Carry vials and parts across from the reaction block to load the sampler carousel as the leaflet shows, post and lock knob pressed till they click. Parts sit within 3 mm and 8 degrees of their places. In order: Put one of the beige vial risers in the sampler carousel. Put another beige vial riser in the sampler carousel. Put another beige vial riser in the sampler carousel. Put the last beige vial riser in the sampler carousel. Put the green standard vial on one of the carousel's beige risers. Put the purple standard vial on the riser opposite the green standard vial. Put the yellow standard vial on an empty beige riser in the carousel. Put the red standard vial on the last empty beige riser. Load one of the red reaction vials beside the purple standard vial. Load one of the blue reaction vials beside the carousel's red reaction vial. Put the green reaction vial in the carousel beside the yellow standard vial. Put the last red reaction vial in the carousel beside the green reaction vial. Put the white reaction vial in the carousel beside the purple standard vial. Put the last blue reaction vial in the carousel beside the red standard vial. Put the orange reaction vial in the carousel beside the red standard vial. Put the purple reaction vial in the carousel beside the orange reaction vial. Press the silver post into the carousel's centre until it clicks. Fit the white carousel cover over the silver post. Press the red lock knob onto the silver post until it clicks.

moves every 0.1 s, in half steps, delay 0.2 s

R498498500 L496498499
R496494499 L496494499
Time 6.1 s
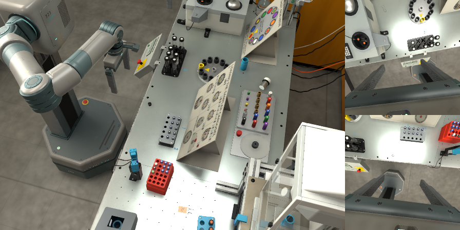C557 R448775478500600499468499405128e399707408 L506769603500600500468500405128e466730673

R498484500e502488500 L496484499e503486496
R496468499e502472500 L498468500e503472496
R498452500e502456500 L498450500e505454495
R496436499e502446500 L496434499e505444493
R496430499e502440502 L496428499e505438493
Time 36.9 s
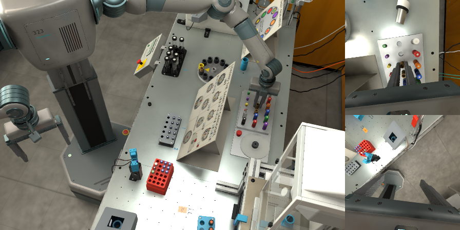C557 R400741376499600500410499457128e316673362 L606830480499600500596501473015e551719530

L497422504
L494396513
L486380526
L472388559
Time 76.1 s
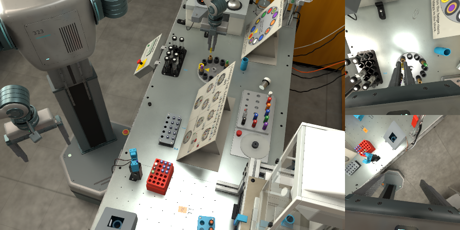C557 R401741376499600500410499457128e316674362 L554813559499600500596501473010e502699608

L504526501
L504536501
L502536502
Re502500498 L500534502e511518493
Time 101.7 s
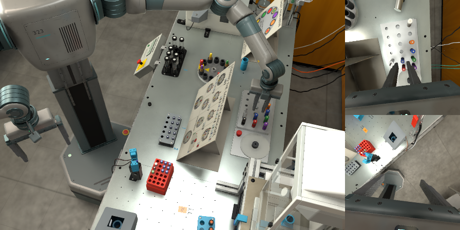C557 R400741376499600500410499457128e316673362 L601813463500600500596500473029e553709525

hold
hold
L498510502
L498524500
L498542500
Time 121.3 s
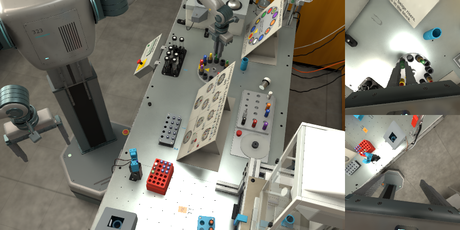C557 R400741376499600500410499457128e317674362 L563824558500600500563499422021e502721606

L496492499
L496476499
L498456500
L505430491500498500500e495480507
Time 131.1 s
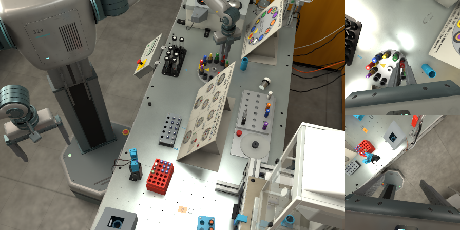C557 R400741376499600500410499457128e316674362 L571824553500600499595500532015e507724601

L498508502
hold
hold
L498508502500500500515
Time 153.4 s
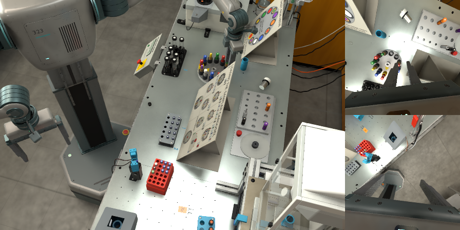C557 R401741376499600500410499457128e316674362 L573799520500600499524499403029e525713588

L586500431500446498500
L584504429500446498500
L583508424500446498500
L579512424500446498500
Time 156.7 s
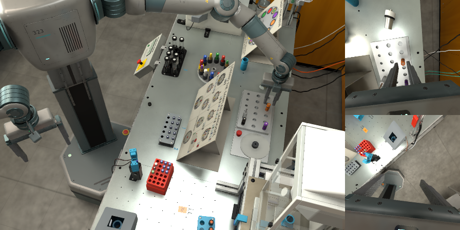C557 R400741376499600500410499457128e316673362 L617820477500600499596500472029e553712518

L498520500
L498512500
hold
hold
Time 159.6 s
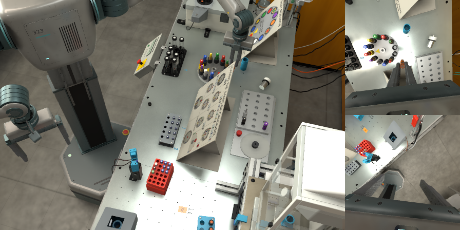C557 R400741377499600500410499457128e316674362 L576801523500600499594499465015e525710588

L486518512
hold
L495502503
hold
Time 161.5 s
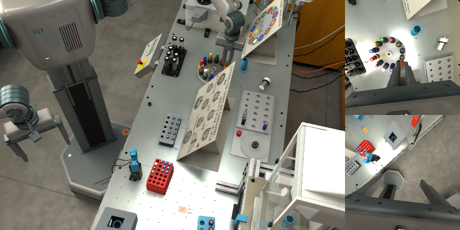C557 R400741376499600500410499457128e316673362 L570808529500600499593500464015e521711592

L497536506e510510489
L497530504
L495530503
L496532501
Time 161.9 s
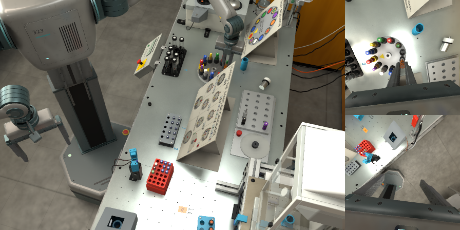C557 R401741376499600500410499457128e316674362 L570816529500600499593500464015e523712591

L496534501
L497532504
L499524504
L497514504
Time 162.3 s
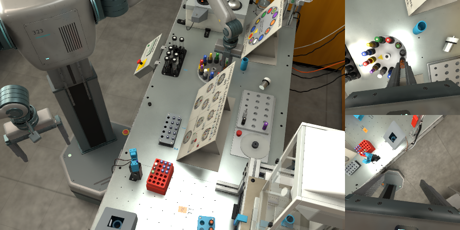C557 R400741376499600500410499457128e316674362 L570821529500600499593499464015e524712589

L497506504
hold
hold
hold
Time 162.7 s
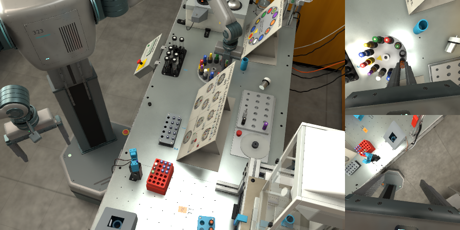C557 R400741376499600500410499457128e316674362 L570824529500600499593499464015e525712588

hold
L497498504502500500514
hold
L498498502
hold
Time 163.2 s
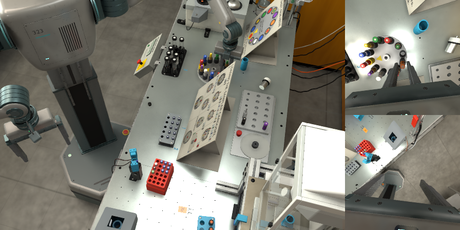C557 R400741376499600500410499457128e316674362 L570824530500600499593500464029e525712588

L496488499
L496472501e488500513
L498446498e483498518
L507420491e483498518
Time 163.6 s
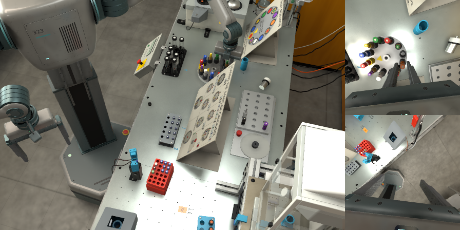C557 R400741376499600500410499457128e316674362 L570824530500600500593500464029e525712588

L524404473500498500500
L547398452
L567404426500498500500
L581420406500496500500e572482417
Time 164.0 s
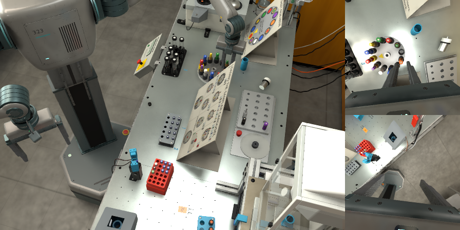C557 R400741377499600500410499457128e316674362 L572812528500600499593500464029e523712590

L587436393e578482402
L584452386500496500500e584478384
L579464382500496500500e581472376
L571478376
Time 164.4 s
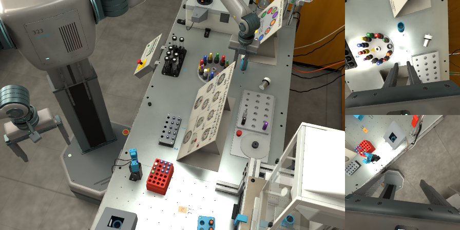C557 R400741376499600500410499457128e316674362 L583802516500600499594500466029e532709580

L562490369500496498500
L555500364500496498500
L549512361500494498500
L547520359e551482333
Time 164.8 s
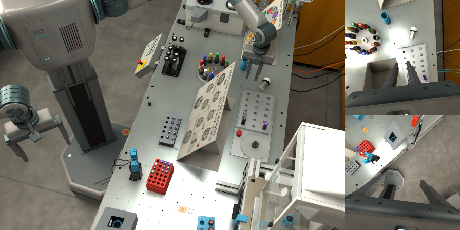C557 R400741376499600500410499457128e316674362 L595798497499600499595501467029e544705561

L545530361500496498500e540492328
L543536363500496498500e528500322
L540548370
L537562380500496498500
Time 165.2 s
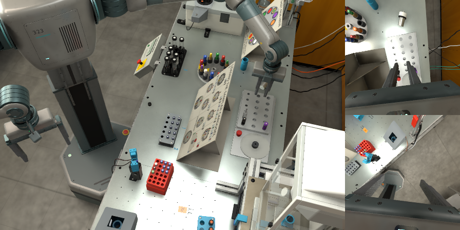C557 R400741376499600500410499457128e316673362 L603801473499600500595501470029e552702537

L530572399
L520574424498498498500
L510564453
L505548476
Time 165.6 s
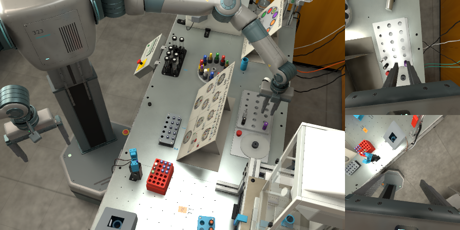C557 R400741376499600500410499457128e316673362 L609811455499600501596502472029e553706511

L501528490
hold
L496504499
hold
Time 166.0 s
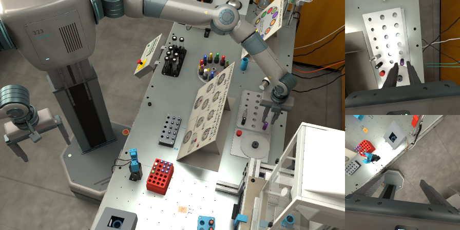C557 R400741377499600500410499457128e316673362 L611819450499600500596501472029e552714501

hold
hold
hold
hold
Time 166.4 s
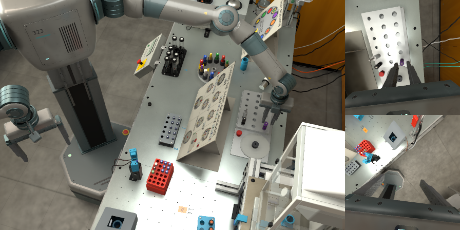C557 R400741376499600500410499457128e316673362 L611819450499600500596500472029e552714500

hold
L495494503
hold
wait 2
L492506501
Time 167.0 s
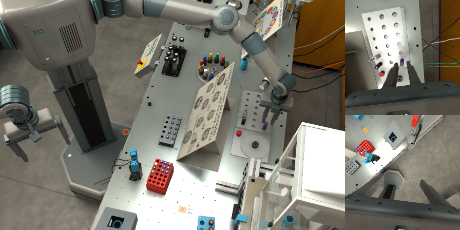C557 R400741376499600500410499457128e316673362 L611819450500600500596500472029e552714500

L490518499
L490528499
L492532499
L494528499
L494522501
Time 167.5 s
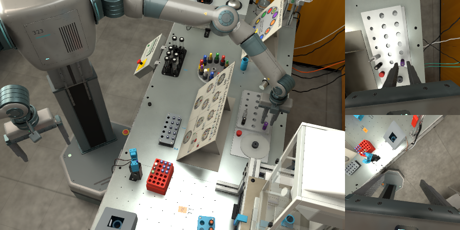C557 R400741376499600500410499457128e316673362 L610821450499600500596501472029e552715500

L496512499
L496504501
hold
L496496501500500500471
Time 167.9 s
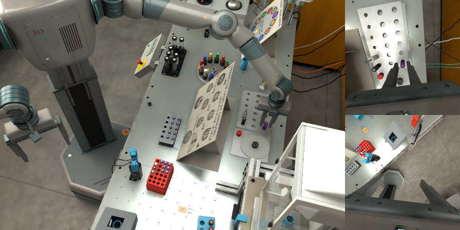C557 R400741376499600500410499457128e316673362 L610826450499600500596501472029e551718498

hold
hold
hold
L496494501
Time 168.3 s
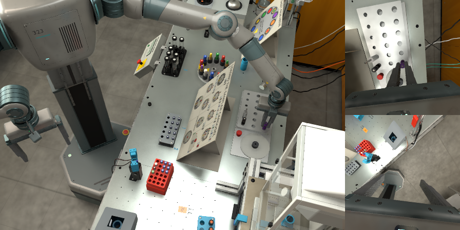C557 R400741376499600500410499457128e316673362 L610826450499600500596501472015e551719498

L495482503
L495466503
L493440507
L490418511
L482396530
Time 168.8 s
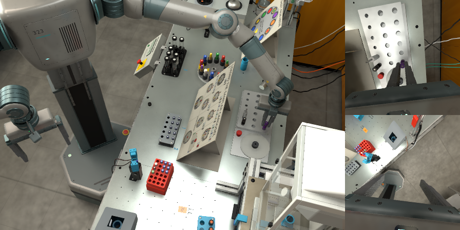C557 R400741376499600500410499457128e316673362 L610824450500600500596500472015e551717499

L475386553
L462398584e507430624
L453418611
L444446628
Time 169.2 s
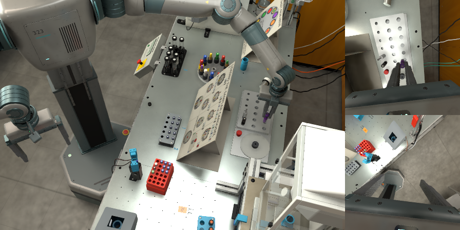C557 R400741376499600500410499457128e316673362 L608809454500600500596500472015e553708509

L441466637
L441482639
L438490641502500502500
L438494643e450526645
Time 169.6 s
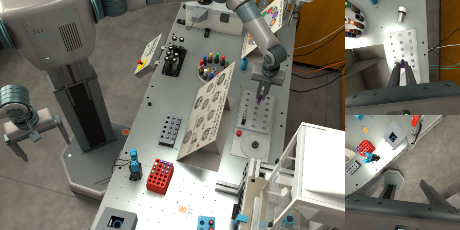C557 R400741377499600500410499457128e316673362 L600801473500600500596500472015e552701534

L436494647e438534647
L436496647
L434498646
L434502646e418536626
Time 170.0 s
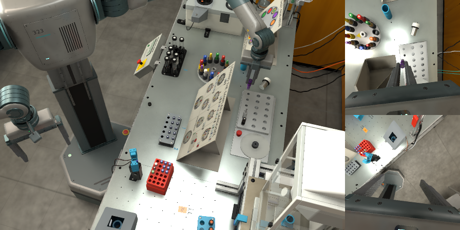C557 R400741376499600500410499457128e316674362 L592800495500600500596500472015e545704558

L436502645e411532621
L438506641e410530609
L440510633e412522597
L448518614e425514577
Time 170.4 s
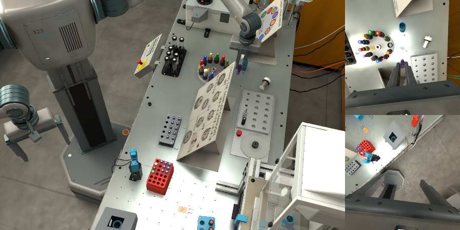C557 R400741377499600500410499457128e316674362 L582800518500600500596500472015e532710580

L459526591e442512555
L476526559
L487524533
L494516515502500500500
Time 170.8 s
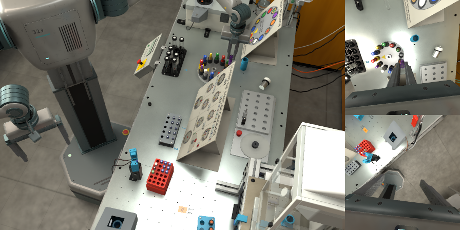C557 R400741377499600500410499457128e316674362 L575803535499600500596501472015e520713593

hold
hold
hold
hold
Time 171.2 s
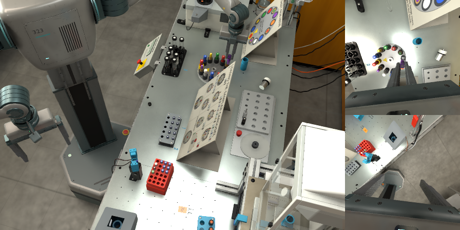C557 R401741376499600500410499457128e316674362 L575806538499600501596501472015e518714595

L496510499
L499526496
L499540496
L499548496
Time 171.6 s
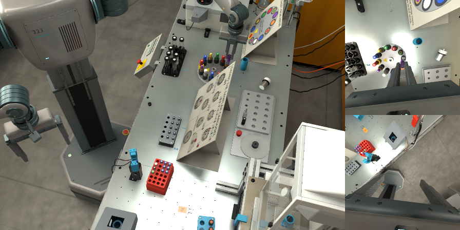C557 R400741377499600500410499457128e316673362 L574807538499600501596501472015e518713595

L498546498e512510487
L498540498
L496532499
L496530501
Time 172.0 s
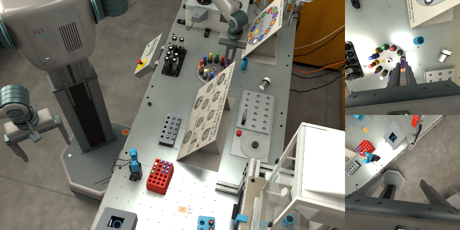C557 R401741376499600500410499457128e316673362 L575814537499600501596502472015e520714593

L495530503
L498532502
L497532504
L497526504
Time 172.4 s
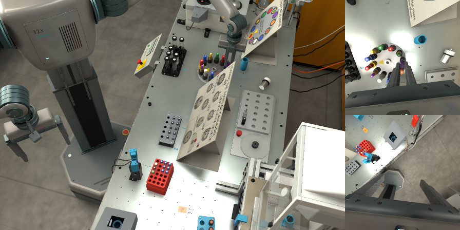C557 R400741376499600500410499457128e316674362 L575819537499600501596501472015e521715592

L497516504
hold
hold
hold
